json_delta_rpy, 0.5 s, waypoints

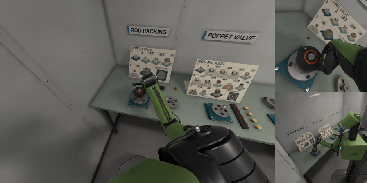R 523 -290 112, 0 0 -100, 85 -52 0, 5, tips 18 33 107, 20 60 109, 7 44 72, -10 41 64. Base. Head -26 49. Camera 119 -34 638, 60 -29 -75, -44 -90 0

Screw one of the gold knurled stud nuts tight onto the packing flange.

{"arm": {"position": {"x": 0.8, "y": -0.3, "z": -1.5}, "rotation": {"roll": 0.1, "pitch": 0.2, "yaw": 0.0}, "grip": 0.10, "thumb": {"thumb_x": -1.8, "thumb_y": -3.2, "thumb_z": -0.8}, "index": {"index_x": 0.4, "index_y": 5.1, "index_z": -1.0}, "middle": {"middle_x": 0.0, "middle_y": 0.0, "middle_z": -0.8}, "ring": {"ring_x": 0.0, "ring_y": 0.0, "ring_z": 0.1}}, "base": {"forward": -0.1, "left": 0.0, "turn_left": 0.0}}
